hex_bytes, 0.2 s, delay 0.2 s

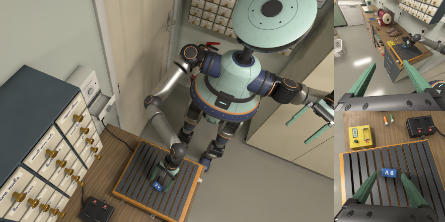R 53 1076 264, -28 89 -35, -78 0 63, 70. L 556 736 380, -65 58 -49, -68 -16 72, 80. Camera 2079, 7 85 52, 100 -8 0

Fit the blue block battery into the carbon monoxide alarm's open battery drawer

7FE808818800800800213800800800800800800000
